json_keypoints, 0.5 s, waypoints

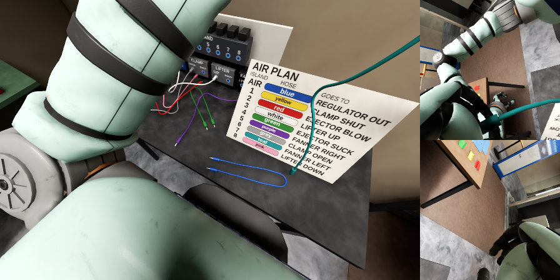R 356 -352 264, -30 17 -94, -50 -87 0, 12, tips 15 22 90, 14 57 92, 5 37 62. L 412 -138 546, 39 -13 -91, 66 73 18, 2, tips 14 -27 90, 16 -47 91, 6 -38 53. Base. Head 30 56. Camera 101 33 535, 40 28 -87, 50 -87 -5
{"right": {"points": [391.7, -372.1, 376.7, 364.1, -337.7, 264.0, 348.1, -365.6, 264.0], "thumb": [14.7, 22.2, 90.1], "index": [14.2, 57.3, 91.7], "middle": [5.3, 36.6, 62.1]}, "left": {"points": [365.8, -122.7, 655.9, 419.6, -130.3, 548.3, 404.9, -146.6, 544.4], "thumb": [14.3, -27.5, 90.1], "index": [15.5, -47.2, 91.0], "middle": [5.6, -37.6, 53.0]}, "base": [0.0, 0.0, 0.000], "head": [0.522, 0.977]}

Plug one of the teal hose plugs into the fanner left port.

{"right": {"points": [391.7, -372.0, 376.7, 364.1, -337.7, 263.9, 348.0, -365.7, 264.0], "thumb": [14.4, 21.8, 90.7], "index": [14.3, 57.7, 91.0], "middle": [5.3, 36.7, 62.0]}, "left": {"points": [365.7, -122.8, 656.0, 418.7, -131.2, 548.2, 405.5, -145.7, 544.7], "thumb": [15.2, -43.4, 81.1], "index": [18.5, -33.2, 82.0], "middle": [5.6, -37.7, 53.0]}}
